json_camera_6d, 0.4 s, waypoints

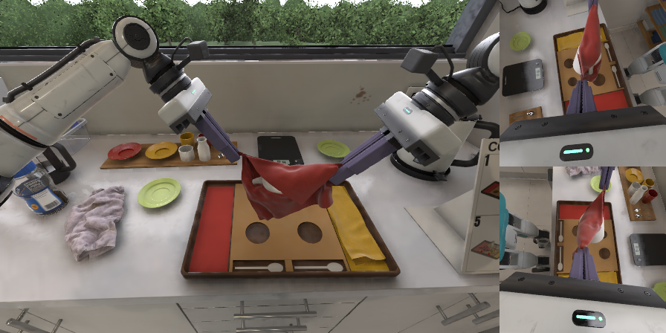R 171 18 387, -56 59 59, 15 -62 77, 2. L -37 -26 442, 56 67 49, -7 63 -77, 2. Base. Head -3 39. Camera 468, 0 -78 -63
{"right": {"position": [0.171, 0.018, 0.387], "rotation": [-0.817, -0.516, -0.255, 0.154, -0.623, 0.767], "gripper": 0.002}, "left": {"position": [-0.037, -0.026, 0.442], "rotation": [0.822, -0.403, -0.402, -0.071, 0.629, -0.774], "gripper": 0.002}, "base": [0.000, 0.000, 0.000], "head": [-0.053, 0.680]}

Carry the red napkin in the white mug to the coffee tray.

{"right": {"position": [0.150, 0.043, 0.364], "rotation": [-0.797, -0.571, -0.197, 0.252, -0.610, 0.751], "gripper": 0.000}, "left": {"position": [-0.040, -0.027, 0.450], "rotation": [0.818, -0.378, -0.433, -0.121, 0.623, -0.773], "gripper": 0.000}, "base": [0.000, 0.000, 0.001], "head": [-0.054, 0.680]}
